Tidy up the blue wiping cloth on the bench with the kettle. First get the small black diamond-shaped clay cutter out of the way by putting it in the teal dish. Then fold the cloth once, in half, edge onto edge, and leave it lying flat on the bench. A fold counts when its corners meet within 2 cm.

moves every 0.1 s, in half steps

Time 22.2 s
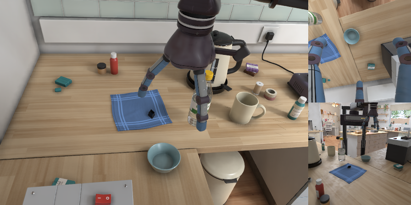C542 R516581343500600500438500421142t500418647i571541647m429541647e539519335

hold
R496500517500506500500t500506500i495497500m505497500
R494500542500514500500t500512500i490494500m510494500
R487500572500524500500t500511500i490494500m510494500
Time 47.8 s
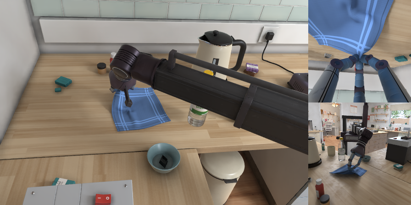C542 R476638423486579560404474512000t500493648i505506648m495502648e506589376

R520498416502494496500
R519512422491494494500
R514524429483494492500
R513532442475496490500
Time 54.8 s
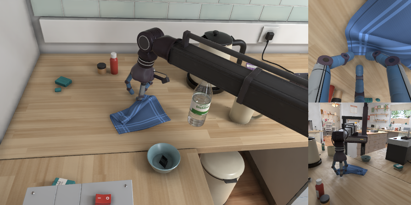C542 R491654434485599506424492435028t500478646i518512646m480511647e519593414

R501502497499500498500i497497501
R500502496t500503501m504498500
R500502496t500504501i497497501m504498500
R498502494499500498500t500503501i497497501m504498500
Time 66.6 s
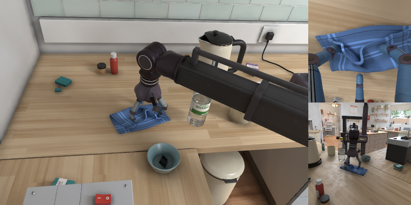C542 R499653408496599511402494521091t500446647i546527647m454527646e522592387

R500508500
R498500501e500498500
R498498501
Ri501498501
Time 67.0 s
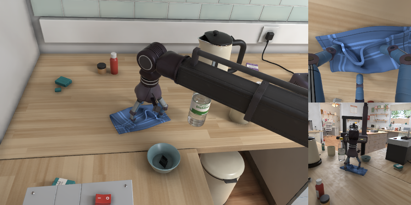C542 R499653408497599510402494521091t500447646i546528646m454527646e522592387

Rt500499500i501498501
Rt500499500
R498500501500500500500t500495500i504500500m497501500
R498500501497498499500t500495500i505501500
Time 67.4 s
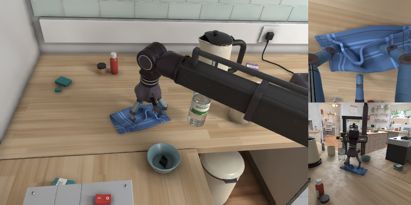C542 R499653408496599511402494521093t500445646i547527646m453527646e522592387

R497500502496498498500t500493500i507502500m496502500
R497500502496498498500t500493500i508503500m496502500
R496500500496498498500t500493500i508504500m496502500
Rt500494500i508505500m496502500
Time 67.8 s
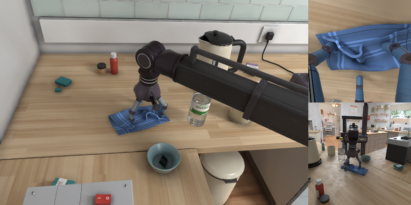C542 R499653408497600508402495520105t500438647i553529647m449529646e521592389

R497500499497496499500t500498500i507504500m497502500
R498500501t500499500i507505500m496503500
R497500502t500499500
R497500502499498498500t500496500i506504499m496503500
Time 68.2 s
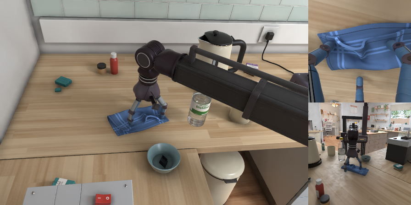C542 R498653408497600507402496519117t500435647i561534647m444532647e520592389

Rt500495500m496502500
R498500501499498498500t500493500i501501500m495503500
R498500501500498500500t500494499m496502500
R497500499t500493499i500501501m496502500
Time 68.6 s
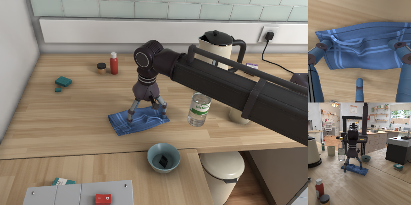C542 R498653408498600506402497518127t500428647i563536646m440535647e520592390

R496500500500498500500t500496500m496502500
Ri503502500m496502500
R497500502500498500500t500499501m496502500
R498500501500498500500t500497500i505503499m496502500
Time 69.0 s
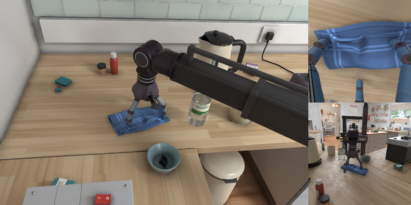C542 R497653408498600506401497517136t500423647i565538647m434538647e519592390

R498500501i505503500
Ri503502500
hold
Ri498499500
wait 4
R500496500t500500501
R500482500e499482503
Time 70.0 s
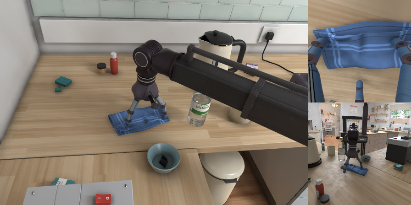C542 R497653408498600506401497516141t500421646i568539646m432539647e519592390

R500462500e499464503
R500442500e500448500
R500430500e500440500
R500426500e500440500
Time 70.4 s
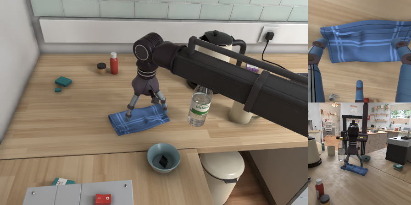C542 R497646408498600507401497516141t500421647i568539646m432539647e519585390

R500430500e500440500
R500440500e499440503
R500458500e498458504
hold
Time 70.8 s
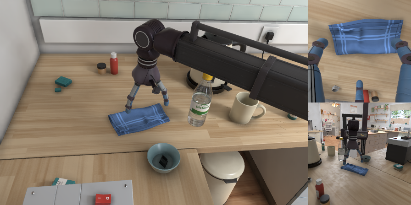C542 R497637408498600506401497516141t500421647i568539646m432539647e519575390

hold
hold
hold
R500494500
R500484500e499484503
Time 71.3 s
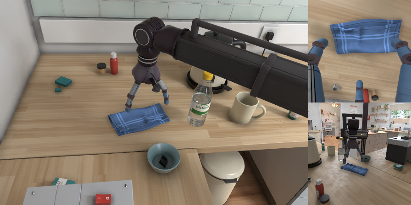C542 R497636408498600506401497516141t500421647i568539646m432539647e519575390

R500470500e499470503
R500456500e499458503
R500440500e500448500
R500428500e500442500
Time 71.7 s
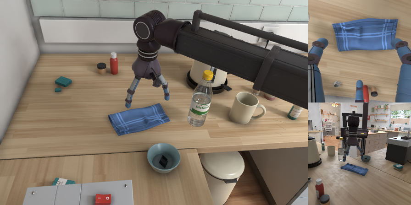C542 R497630408498600506401497516141t500421647i568539646m432539647e519569390

R500426500e500440500
R500428500e500440500
R500426500e498440501
R500428500e499440503
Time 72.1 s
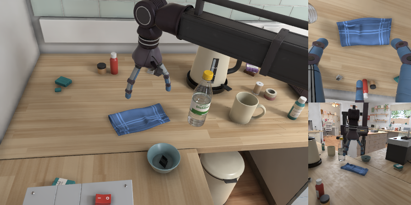C542 R497620408498600507401496516141t500421647i568539646m432539647e519559390

R500426500e499440503
R500428500e499440503
R500428500e499440503
R500426500e499440503
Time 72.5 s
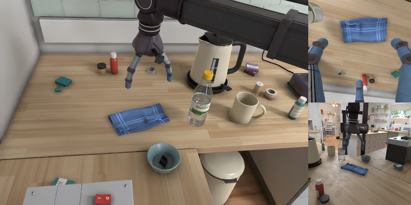C542 R497610408498600507401496516141t500421647i568539646m432539647e519549390

R500426500e498440501
R500426500e498440501
R500428500e499440503
R500436500e498440504
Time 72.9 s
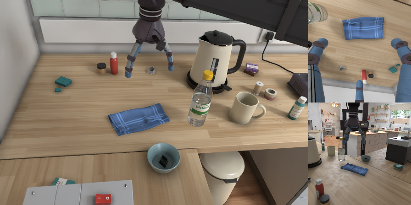C542 R497600408498600507401496516141t500421647i568539646m432539647e519539390

R500448500e498448504
hold
hold
hold
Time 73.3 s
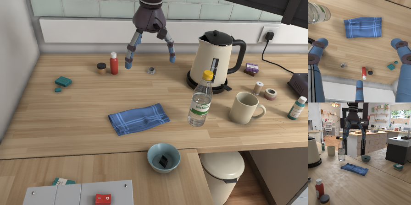C542 R497594408498600506401497516141t500421647i568539646m432539647e519532390

hold
hold
hold
hold
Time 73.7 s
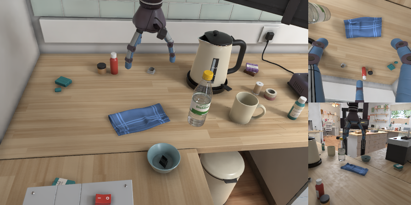C542 R497594408498600506401497516141t500421647i568539646m432539647e519532390

hold
hold
hold
hold
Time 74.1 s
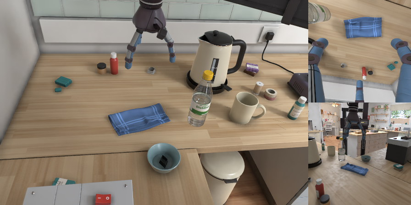C542 R497594408498600506401497516141t500421647i568539646m432539647e519532390

done
